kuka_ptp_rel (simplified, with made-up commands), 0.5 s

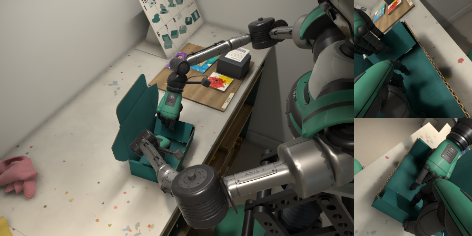R joints 55 43 -71 90 86 -60 -48, 450 -107 60, -1 -11 -99, 8 99 -11, 16, tips 15 24 124, 16 66 125, 6 44 66, -10 41 59, -21 41 54. L joints 72 29 -102 76 111 -42 -64, 455 25 13, 2 3 -100, 8 100 3, 56, tips 15 -2 121, 13 -102 120, 6 -44 74, -10 -40 66, -22 -39 60. Torso joints 333. Base. Camera 229 690 906, 18 -69 -70, -96 -28 2

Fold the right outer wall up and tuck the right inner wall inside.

R: PTP_REL {A1 -1.93, A2 2.09, A3 1.47, A4 0.24, A5 2.55, A6 1.78, A7 -3.66}
R: GRIP(0.0)
R: SET_thumb({thumb_x 1.0, thumb_y 5.9, thumb_z -1.4})
R: SET_index({index_x 1.2, index_y -6.8, index_z -2.3})
R: SET_middle({middle_x 0.1, middle_y 1.0, middle_z -2.7})
R: SET_ring({ring_x 0.3, ring_y 0.7, ring_z -1.8})
R: SET_little({little_x -0.2, little_y 0.5, little_z -1.7})
L: PTP_REL {A1 0.02, A2 0.11, A3 -0.02, A4 0.19, A5 -0.08, A6 0.07, A7 0.09}
L: GRIP(27.8)
L: SET_thumb({thumb_x -3.0, thumb_y -6.2, thumb_z -0.6})
L: SET_index({index_x 1.7, index_y 12.4, index_z 0.0})
